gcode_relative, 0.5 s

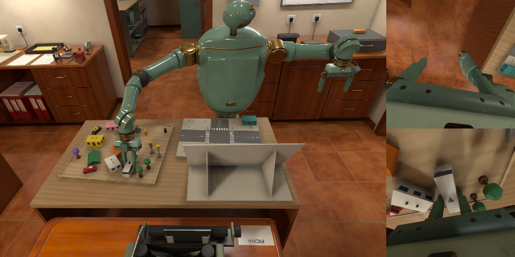R 617 -507 40, 31 -3 -95, 10 99 0, 31. L 340 458 243, 0 0 -100, 0 -100 0, 110. Base. Camera 1376 -169 812, -79 -4 -61, -2 100 -4

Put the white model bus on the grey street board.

T1 G91 G1 X-2.8 Y6.2 Z56.8 A0.0 B0.0 C1.0 S21.1
